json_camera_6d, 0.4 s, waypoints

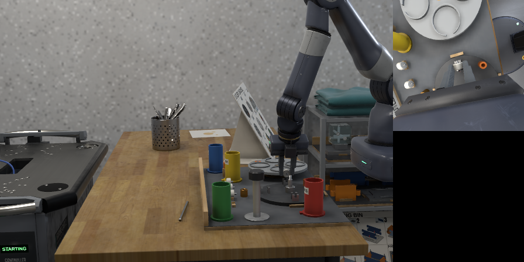R 279 123 1789, 2 85 52, 100 -3 1, 23. Base. Camera 534, -3 -98 -19
{"arm": {"position": [0.279, 0.123, 1.789], "rotation": [-0.026, -0.518, 0.855, 0.999, -0.031, 0.011], "gripper": 0.023}, "base": [0.000, 0.000, 0.000]}

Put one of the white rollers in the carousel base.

{"arm": {"position": [0.279, 0.126, 1.789], "rotation": [-0.024, -0.514, 0.858, 1.000, -0.028, 0.011], "gripper": 0.020}, "base": [0.000, 0.000, 0.000]}
